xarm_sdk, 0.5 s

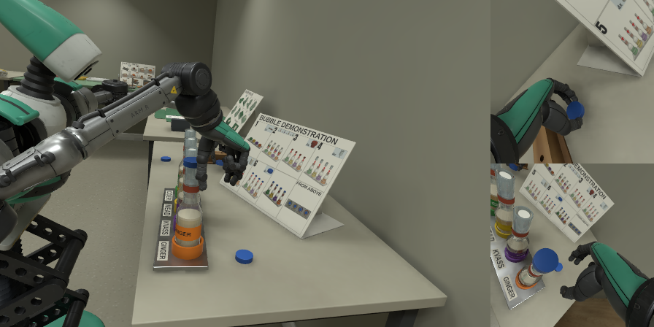R 498 -253 1003, -1 0 -100, 85 52 -1, 56, tips 15 11 124, 24 82 126, 6 83 125, -10 40 66, -21 39 60. L 627 381 842, 0 0 -100, -98 17 0, 34, tips 15 -21 124, 25 -69 126, 6 -71 125, -10 -40 59, -21 -40 54. Base. Camera 385 -835 1231, 26 92 -30, 96 -24 12
right.set_servo_cartesian([497.8, -252.7, 1002.6, -179.5, -0.6, 121.3])
right.set_gripper_position(495)
right.move_thumb(14.8, 11.3, 124.4)
right.move_index(24.0, 82.0, 125.5)
right.move_middle(6.4, 82.5, 124.9)
right.move_ring(-9.9, 40.3, 66.1)
right.move_little(-21.1, 38.8, 59.6)
left.set_servo_cartesian([627.3, 381.3, 842.4, -179.8, 0.2, -100.1])
left.set_gripper_position(299)
left.move_thumb(15.4, -21.3, 124.4)
left.move_index(24.8, -69.2, 125.5)
left.move_middle(6.5, -70.8, 125.2)
left.move_ring(-9.7, -39.5, 59.5)
left.move_little(-21.2, -39.6, 53.8)
base.move(0.0, 0.0, 0.0)

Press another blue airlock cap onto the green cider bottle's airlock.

right.set_servo_cartesian([542.5, -239.6, 945.0, -179.8, -0.2, 142.0])
right.set_gripper_position(492)
right.move_thumb(14.8, 11.5, 124.4)
right.move_index(24.0, 82.2, 125.6)
right.move_middle(6.4, 82.3, 125.1)
right.move_ring(-10.0, 40.5, 65.6)
right.move_little(-20.8, 38.8, 59.7)
left.set_servo_cartesian([627.7, 381.5, 843.8, -179.9, 0.2, -100.1])
left.set_gripper_position(165)
left.move_thumb(17.4, -46.8, 117.4)
left.move_index(21.8, -56.2, 121.5)
left.move_middle(5.4, -57.3, 120.8)
left.move_ring(-9.7, -40.9, 56.7)
left.move_little(-21.2, -40.5, 51.9)
